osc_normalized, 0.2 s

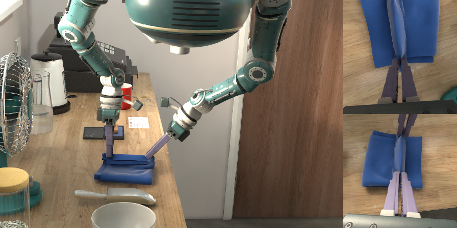R 255 54 62, 8 64 -77, 98 -18 -5, 4. L 278 175 58, -14 2 -99, -97 17 14, 6. Camera -1272 170 697, 94 -11 -31, -10 -99 5

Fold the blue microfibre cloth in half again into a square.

[-0.083, 0.024, 0.118, 0.019, 0.090, -0.002, 0.99, -0.089, 0.026, 0.122, 0.014, 0.053, 0.001, 1.00]
